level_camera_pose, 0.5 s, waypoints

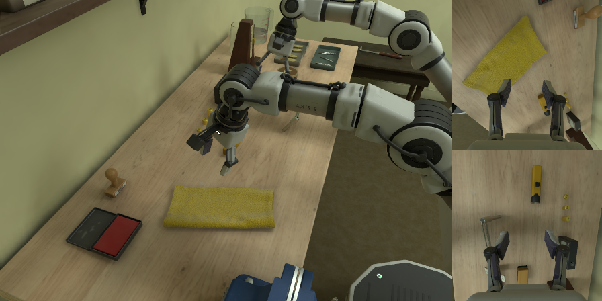R 125 529 952, -29 93 -25, -93 -21 30, 67. L -33 534 594, -25 96 15, -66 -29 69, 60. Camera 687, -1 65 76, 100 2 0
R531632488471593475407479530067 L492634399475596515434471569060

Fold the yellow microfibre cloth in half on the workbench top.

done
